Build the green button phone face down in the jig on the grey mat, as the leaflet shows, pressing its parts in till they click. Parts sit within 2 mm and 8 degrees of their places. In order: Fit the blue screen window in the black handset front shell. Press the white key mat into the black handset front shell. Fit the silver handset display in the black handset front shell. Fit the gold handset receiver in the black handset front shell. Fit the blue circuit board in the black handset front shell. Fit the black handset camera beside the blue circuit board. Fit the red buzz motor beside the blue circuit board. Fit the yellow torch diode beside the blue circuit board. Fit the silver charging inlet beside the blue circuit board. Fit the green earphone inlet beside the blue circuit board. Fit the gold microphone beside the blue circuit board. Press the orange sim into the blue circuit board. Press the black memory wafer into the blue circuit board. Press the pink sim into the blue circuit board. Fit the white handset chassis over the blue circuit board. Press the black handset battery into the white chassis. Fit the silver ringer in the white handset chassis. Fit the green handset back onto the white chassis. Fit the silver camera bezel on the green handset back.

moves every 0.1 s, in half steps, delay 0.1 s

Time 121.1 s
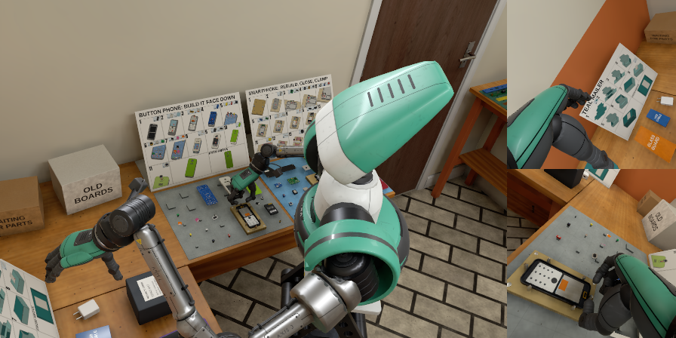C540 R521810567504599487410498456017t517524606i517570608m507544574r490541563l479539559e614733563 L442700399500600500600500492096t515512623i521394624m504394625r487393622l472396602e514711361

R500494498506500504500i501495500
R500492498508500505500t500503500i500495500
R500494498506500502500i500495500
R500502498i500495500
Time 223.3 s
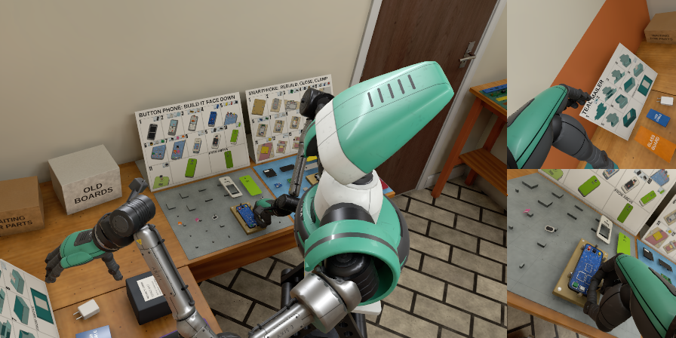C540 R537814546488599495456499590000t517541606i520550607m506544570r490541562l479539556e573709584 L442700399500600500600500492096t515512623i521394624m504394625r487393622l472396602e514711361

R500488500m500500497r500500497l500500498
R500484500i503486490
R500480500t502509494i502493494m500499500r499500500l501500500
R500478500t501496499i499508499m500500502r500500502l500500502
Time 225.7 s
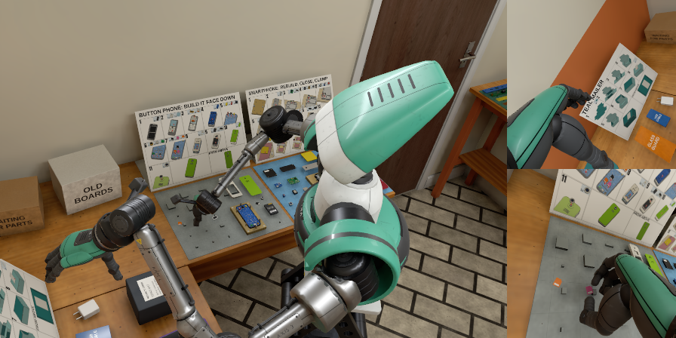C540 R477812543488599501496499600010t517529606i518565608m506543574r490540566l479539560e539722566 L441700399500600500600500492096t515512623i521394624m504394625r487393622l472396602e514711361

R444518498500514502500
R466520500500510502500
R488512501
R498504500
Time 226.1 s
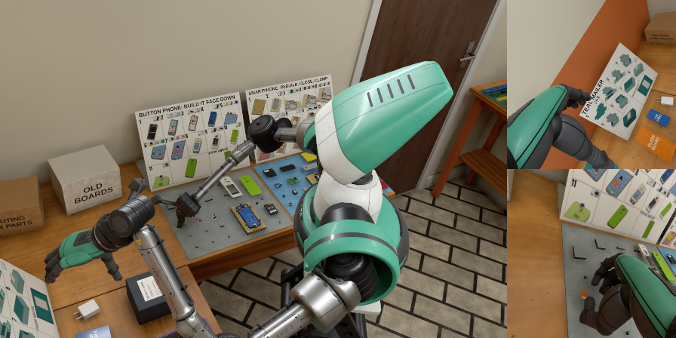C540 R468815543487599502504499600010t517529606i518565608m506543574r490540566l479539560e533725560 L441700399500600500600500492096t515512623i521394624m504394625r487393622l472396602e514711361

R502500500500500500500
hold
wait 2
R498512500498498500500
R498524500494498502500
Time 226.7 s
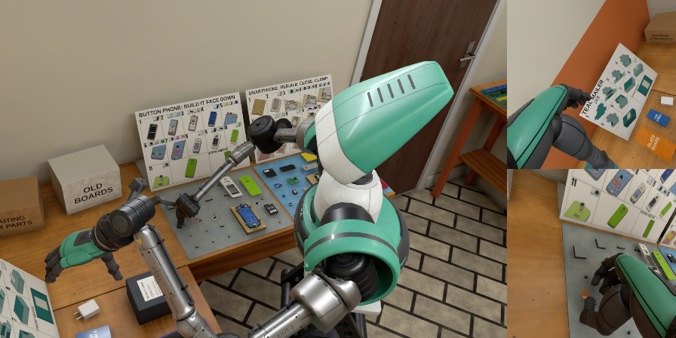C540 R469815543487599502504499600010t517529606i518565608m506543574r490540566l479539560e533726559 L441700399500600500600500492096t515512623i521394624m504394625r487393622l472396602e514711361

R500524498
R500514500
R502508500
R502504500
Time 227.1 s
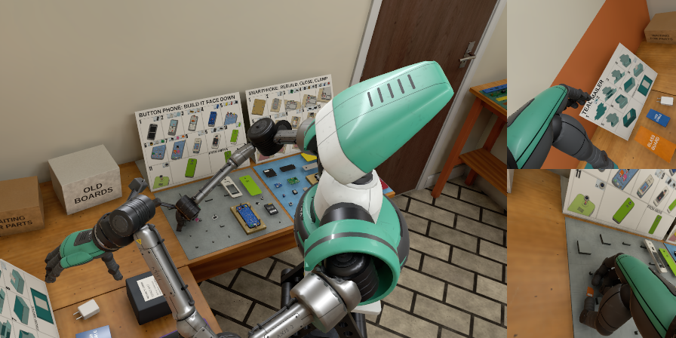C540 R468819543487599499503501600010t517529606i518565607m506543574r490540566l479539560e534727559 L442700399500600500600500492096t515512623i521394624m504394625r487393622l472396602e514711361

hold
hold
Rt500505500i500496500
hold
Ri500496500
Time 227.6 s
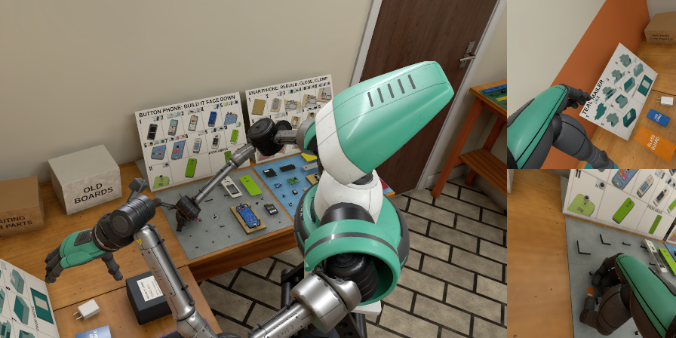C540 R468819543486599499503501600005t517532606i518562607m506543574r490540566l479539560e534727559 L442700399500600500600500492096t515512623i521394624m504394625r487393622l472396602e514711361

Ri500496501
Ri500496501
Rt500501501i500496501
Rt500498500i500500501
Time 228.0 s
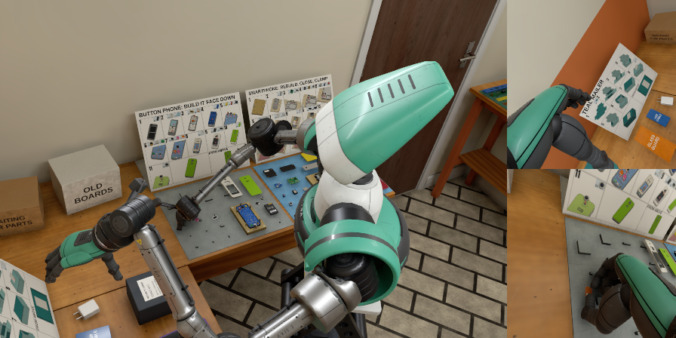C540 R468819543486599499503501600002t517534606i518559608m506543574r490540566l479539560e534727559 L442700399500600500600500492096t515512623i521394624m504394625r487393622l472396602e514711361

Rt500501499i500498499m500500499r500500499l500500499
Rm500500497r500500497l500500497
Rt500503499i500497499
R500502498m500500497r500500497
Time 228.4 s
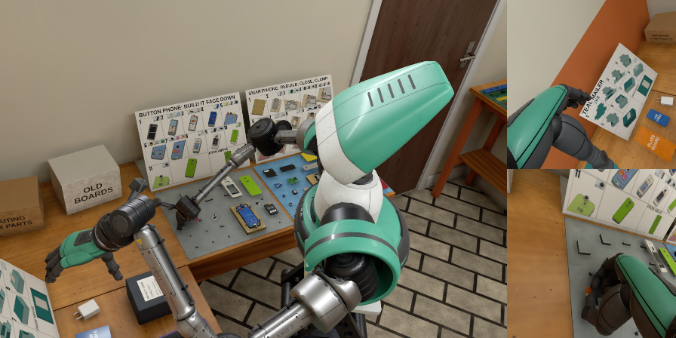C540 R468819543486599499503501600002t517534606i518558607m507543572r490540564l479539557e534727559 L442700399500600500600500492096t515512623i521394624m504394625r487393622l472396602e514711361

Rm500500497r500500497l501501498
R500500500i500498500m500500497r500500497l501501498
Rt500501500m500500497l500501498
R500498500i500498500r500501498l500500498
